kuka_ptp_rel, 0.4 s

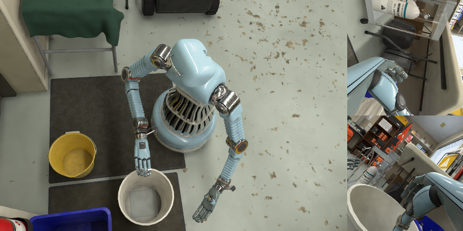R joints 27 34 -41 109 -3 -16 31, 532 49 505, 32 32 -89, 64 62 45, 77, tips 16 42 128, 25 135 127, 7 136 127, -11 137 122, -27 139 106. L joints 17 36 -14 41 25 69 163, 514 427 487, 48 -49 73, -88 -31 37, 108, tips 16 -23 126, 25 -155 127, 7 -155 127, -11 -156 122, -28 -156 103. Torso joints 107. Camera 856 207 2078, -39 -13 -91, -59 79 14

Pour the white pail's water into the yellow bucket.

R: PTP_REL {A1 -0.59, A2 -0.71, A3 2.90, A4 3.76, A5 4.60, A6 -2.07, A7 -7.08}
R: GRIP(76.2)
L: PTP_REL {A1 -1.23, A2 1.67, A3 0.71, A4 5.85, A5 2.30, A6 -1.06, A7 -1.50}
SET_torso({t1 -31.6})
